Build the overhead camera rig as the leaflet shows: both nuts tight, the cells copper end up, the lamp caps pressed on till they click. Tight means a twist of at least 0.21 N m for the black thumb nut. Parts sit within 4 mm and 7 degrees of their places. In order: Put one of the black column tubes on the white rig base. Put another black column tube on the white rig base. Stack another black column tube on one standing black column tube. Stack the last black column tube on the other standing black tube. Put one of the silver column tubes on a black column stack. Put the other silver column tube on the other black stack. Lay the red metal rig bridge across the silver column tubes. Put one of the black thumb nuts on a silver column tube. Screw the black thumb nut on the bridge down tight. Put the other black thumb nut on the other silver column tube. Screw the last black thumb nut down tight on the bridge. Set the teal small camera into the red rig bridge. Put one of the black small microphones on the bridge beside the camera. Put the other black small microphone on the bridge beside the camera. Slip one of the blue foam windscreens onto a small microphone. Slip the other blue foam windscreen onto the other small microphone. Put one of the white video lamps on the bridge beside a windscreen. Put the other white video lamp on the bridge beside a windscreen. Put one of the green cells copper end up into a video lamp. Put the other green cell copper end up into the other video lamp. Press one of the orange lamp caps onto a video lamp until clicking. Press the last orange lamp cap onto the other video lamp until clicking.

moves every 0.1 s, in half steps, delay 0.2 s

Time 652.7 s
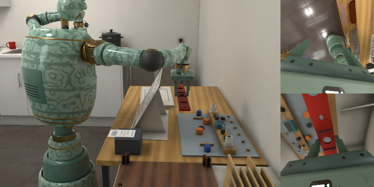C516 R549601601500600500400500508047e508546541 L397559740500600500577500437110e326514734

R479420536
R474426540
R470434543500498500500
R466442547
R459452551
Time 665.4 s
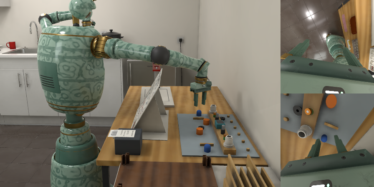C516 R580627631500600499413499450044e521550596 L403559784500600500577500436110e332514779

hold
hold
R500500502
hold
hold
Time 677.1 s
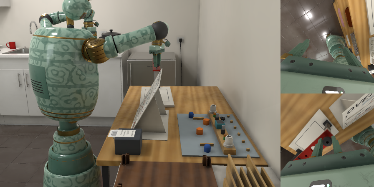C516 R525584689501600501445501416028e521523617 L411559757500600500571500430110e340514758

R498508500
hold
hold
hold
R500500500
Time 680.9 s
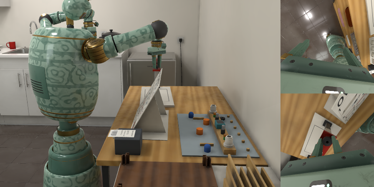C516 R524585689501600500416501445028e521522618 L411559757500600500571500430110e340514758

R502512498500610500500e490476504
R502512498500610500500e496492504
R502512498500610500500e502506502
R502512500500610500500e504510498
R502512498500610500500e504508496
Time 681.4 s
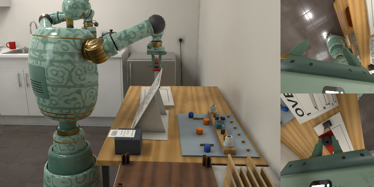C516 R524585689501600500414501550028e518515619 L411559757500600500571500430110e340514758

R502512498500610500500e500500500
R502512498500610500500e500500498
R502512500500612500500e502506500
R502512498500612500500e500500498
R502512498500610500500e494488504
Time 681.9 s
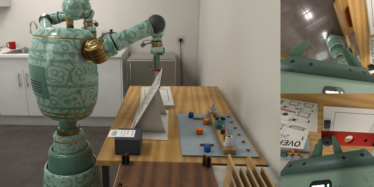C516 R524585690501600500497500600028e518515619 L411559757500600500571500430110e340514758

R502512498500610500500
R502512498500610500500
R504512498500602500500
R504512498500564500500
R502512498500526500500
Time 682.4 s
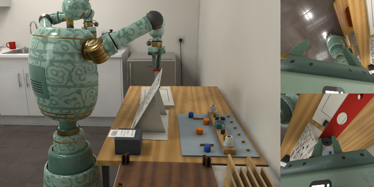C516 R524585690500600500582500558028e515509621 L411559757500600500571500430110e340514758

hold
hold
R502504498
R502498498500500498515
R502496498500500498511
R500496498500500500500
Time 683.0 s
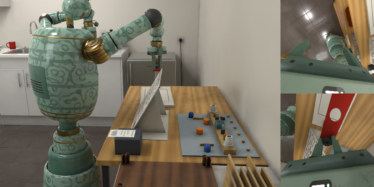C516 R524585690500600500588500548031e514508621 L411559757500600500571500430110e340514758

hold
R500498498
R500496498
R500494498500492500500
R498496500500454500500
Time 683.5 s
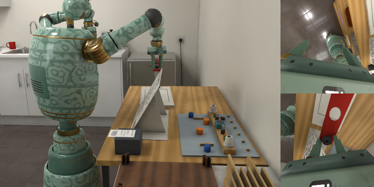C516 R524585689501600500588500548039e514508621 L411559757500600500571500430110e340514758

R498498500500412500500
R500500500500390500500
R500500500500388500500
R500500500500388500500
R498500498500388500500
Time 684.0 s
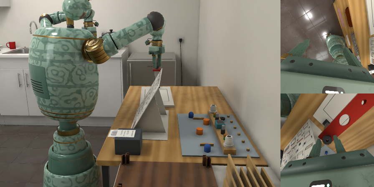C516 R524584689500600500550500587039e517512619 L411559757500600500571500430110e340514758

R500500498500388500500
R500500500500388500500
R500500500500388500500
R498500500500388500500
R498500500500388498500
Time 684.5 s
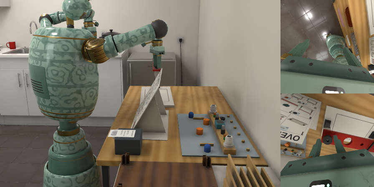C516 R524584689500600500451500587039e521522617 L411559757500600500571500430110e340514758

R500500500500388498500
R500498498500388500500e504520504
R500498498498388500500
R498500500500388500500
R498502500500388500500
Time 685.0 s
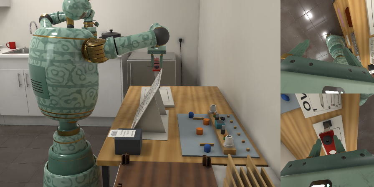C516 R524584689500600500400500502039e523530617 L411559757500600500571500430110e340514758

R500500500500388498500
R500500500500388498500
R498500500500390500500
R498500500500390500500
R498500498500388500500
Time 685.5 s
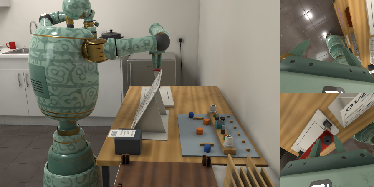C516 R524584689501600500457500410039e524539618 L411559757500600500571500430110e340513758

R500498498500388500500
R500498500500388500500
R498500500500388500500
R498500500500388498500
R500500500500388498500
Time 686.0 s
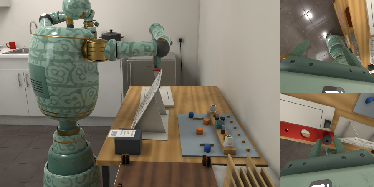C516 R524584689500600500548500412039e524545619 L411559757500600500571500430110e340513758

R500500500500390500500e498522508
R500500500500396500500e500510504
R500498500500434500500
hold
R498500498500498500500
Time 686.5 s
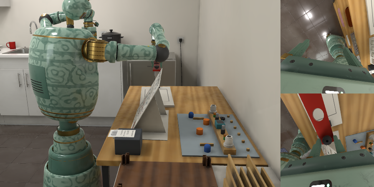C516 R524584689501600500600499494039e523551621 L411559757500600500571500430110e340514758

hold
R500500498500500500460
hold
hold
hold
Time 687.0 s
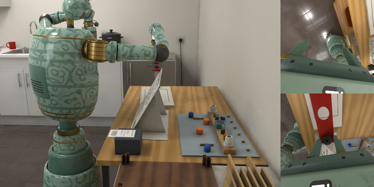C516 R524584689501600500600499505028e523552621 L411559757500600500571500430110e340514758

hold
R500504500
R500510500
hold
R500510500500508500500
R500510500500544500500
R500510500500584500500
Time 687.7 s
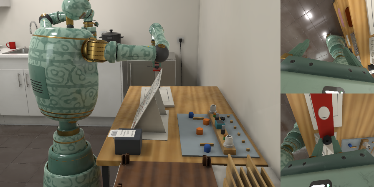C516 R524584689501600500600499504028e523552621 L411559757500600500571500430110e340514758

R500510498500606500500
R500510498500610502500
R500512498500610502500
R500512500500610500500
R500512500500610500500
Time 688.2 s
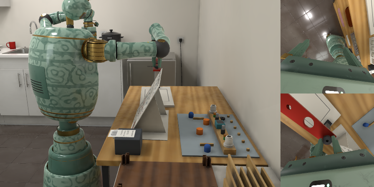C516 R524584689501600500565499424028e524544619 L411559757500600500571500430110e340514758

R500512498500608502500
R502512498500608502500
R500512498500610502500
R500512498500610500500
R500512498500608500500
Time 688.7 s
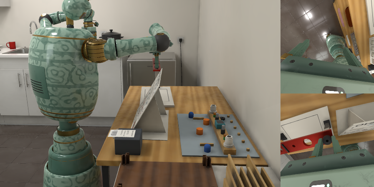C516 R524584689501600500481500402028e524537618 L411559757500600500571500430110e340514758

R502512498500608502500
R502512498500610502500
R500512498500610500500
R500512498500610500500
R502512498500610500500
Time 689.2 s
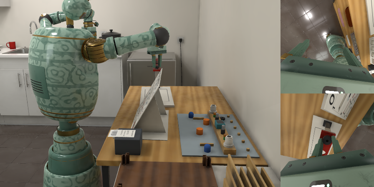C516 R524584689501600500407501463028e523530617 L411559757500600500571500430110e340514758

R502512498500608500500
R502512498498610500500
R502512498498610500500
R502512498500610500500
R502512498500608500500
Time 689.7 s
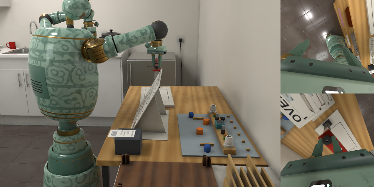C516 R524584690501600500419501558028e521522617 L411559757500600500571500430110e340514758

R502512498500608500500
R502512498500610500500e494486502
R502512498500610500500e496492502
R502512498500610500500e498496500
R502512498500608500500e496492504
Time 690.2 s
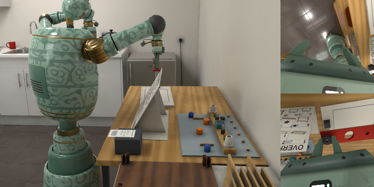C516 R524584689501600500515500599028e518515619 L411559757500600500571500430110e340514758

R502512498500600500500
R502512498500566500500
hold
hold
hold
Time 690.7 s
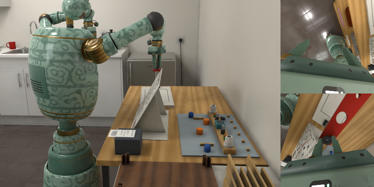C516 R524584689501600500574500568028e517512619 L411559757500600500571500430110e340514758

R500504498
R500498498500502500515
R500496498500502500512
R500496500
R498500500
R498502500500492500500
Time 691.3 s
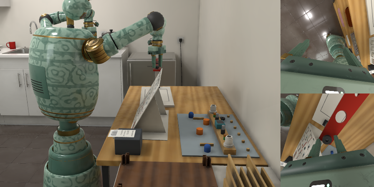C516 R524584689500600500574500567040e516511619 L411559757500600500571500430110e340514758

R500502500500454500500
R500500500500414500500
R500500498500396500500
R498500498500392500500
R498500500500390500500
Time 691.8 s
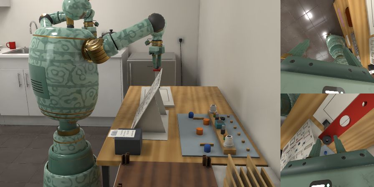C516 R524584689501600500549500587040e518514619 L411559757500600500571500430110e340514758

R500500500500390500500
R500500500500392500500
R500500500500392500500
R500500500500390500500
R498500500500392500500
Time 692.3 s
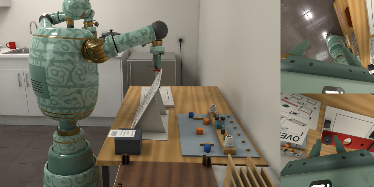C516 R524584689500600500452500588040e521523617 L411559757500600500571500430110e340514758

R498500498500392498500
R498500498500390498500
R500500500500390500500
R500500500498392500500
R500500500498392500500
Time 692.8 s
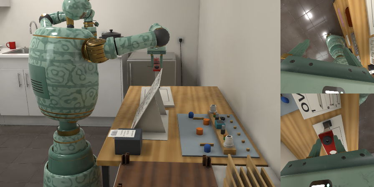C516 R524584689501600500400501496040e523533617 L411559757500600500571500430110e340514758

R498500500500390500500
R498500500500390500500
R498500498500392500500
R498500500500392500500
R500500500500392498500
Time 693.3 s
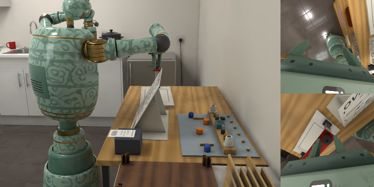C516 R524584689500600500442500418040e524539618 L411559757500600500571500430110e340514758

R500498500500390498500
R498498500500392500500
R498500500500392500500
R500500498500390500500
R500500498500390500500e498522504
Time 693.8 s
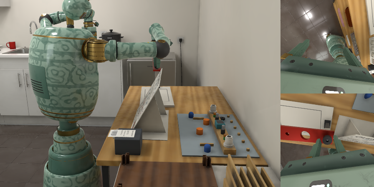C516 R524584689501600500538499408040e524547620 L411559757500600500571500430110e340514758

R500500500500392500500e498512504
R500500500500392500500e500504502
R500498500500398500500e500498500
R498500498500436500500
hold
